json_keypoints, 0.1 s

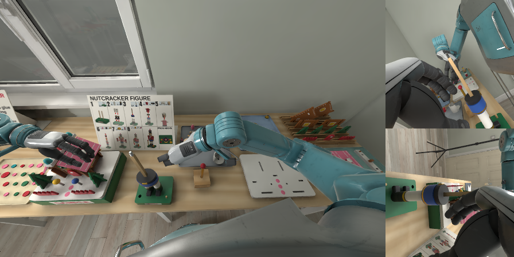R 352 -32 229, 56 15 -82, -23 97 2, 63, tips 15 9 125, 24 88 126, 6 86 125. L 391 254 261, -33 -47 -82, 13 84 -53, 43, tips 15 -18 124, 24 -76 126, 7 -76 126. Base. Head -16 48. Camera 111 -22 623, 64 -18 -74, -28 -96 0
{"right": {"points": [285.0, -49.8, 327.0, 361.5, -71.8, 228.1, 342.4, 8.5, 230.0], "thumb": [14.9, 9.3, 124.8], "index": [23.5, 87.6, 125.7], "middle": [6.2, 86.1, 125.2]}, "left": {"points": [430.7, 310.2, 359.3, 394.6, 280.4, 244.4, 386.6, 227.7, 277.7], "thumb": [15.1, -18.1, 124.2], "index": [24.0, -75.8, 125.6], "middle": [6.7, -76.0, 125.6]}, "base": [0.0, 0.0, 0.000], "head": [-0.279, 0.839]}

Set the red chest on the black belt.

{"right": {"points": [299.8, -51.6, 321.6, 367.8, -93.2, 222.3, 369.8, -8.2, 224.5], "thumb": [14.9, 6.4, 124.8], "index": [23.5, 87.4, 125.7], "middle": [6.2, 87.2, 125.3]}, "left": {"points": [431.1, 310.3, 359.1, 394.9, 280.5, 244.2, 387.0, 228.0, 277.4], "thumb": [15.2, -17.8, 124.3], "index": [24.0, -75.9, 125.6]}}
